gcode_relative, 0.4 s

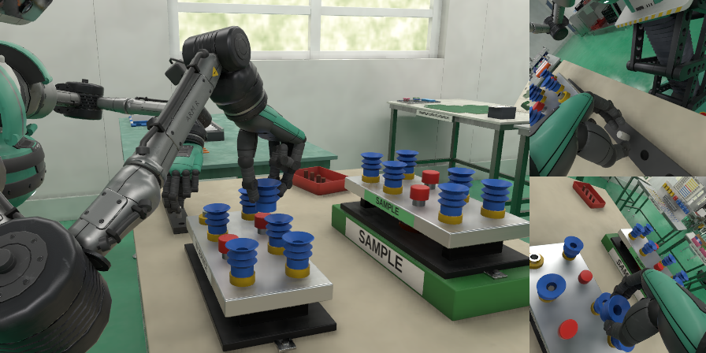R 456 -204 175, 0 0 -100, 87 49 0, 30, tips 16 23 124, 24 67 125, 6 69 125, -10 43 56, -22 42 51. L 375 169 43, -4 -5 -100, 46 89 -6, 24, tips 15 -27 124, 23 -66 125, 7 -66 125, -9 -40 66, -22 -39 59. Base. Camera 244 -836 373, 31 92 -26, 95 -32 0

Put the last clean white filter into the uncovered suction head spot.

T1 G91 G1 X0.0 Y0.0 Z0.0 A0.0 B0.0 C0.0 S15.7
T2 G91 G1 X0.0 Y0.0 Z-1.4 A0.0 B0.0 C0.0 S13.8
T2 M100 (thumb) -0.1 -3.2 0.0
T2 M100 (index) 0.0 6.7 0.1
T2 M100 (middle) 0.0 7.2 0.1
